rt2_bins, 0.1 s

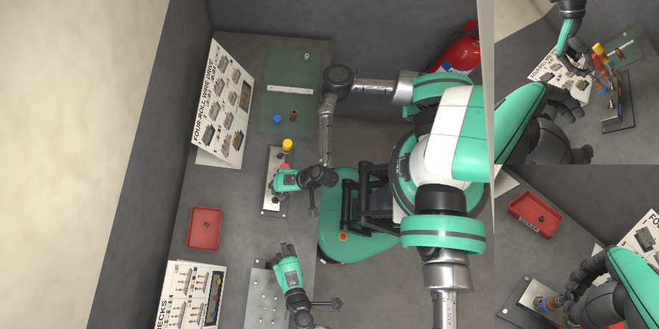R 458 97 197, 0 1 -100, 100 0 0, 11, tips 15 32 124, 24 59 126, 6 59 125, -10 41 58, -21 41 52. L 418 304 208, 14 -38 -91, -32 86 -40, 37, tips 15 -21 124, 24 -73 125, 6 -73 125, -10 -41 66, -21 -40 59. Base. Camera 493 336 1281, 8 -28 -96, -99 -13 -5

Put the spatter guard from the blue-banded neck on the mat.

0 128 128 132 128 128 128 255 128 128 128 128 128 128 128 128 128 128 128 128 128 128 128 128 128 128 128 128 128 156 128 128 128 128 128 128 128 128 128 128 128 128 128 128 128 128 128 128
